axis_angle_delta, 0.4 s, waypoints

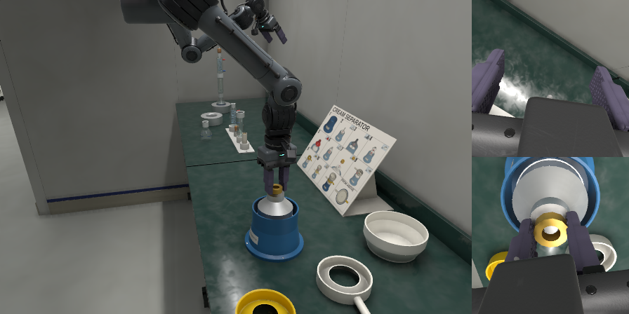R 290 -529 189, 0 0 -100, 98 22 0, 35. L 574 334 501, 61 25 -75, 40 -92 2, 94. Base. Camera 18 -1290 642, 19 89 -41, 98 -21 -2

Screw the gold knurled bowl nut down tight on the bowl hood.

right position: 0.0 -0.1 0.1; rotation: 0.00 0.00 -1.00 36.3; gripper: 3.1
left rotation: 0.11 0.15 -0.98 0.7
base: 0.0 0.0 0.0
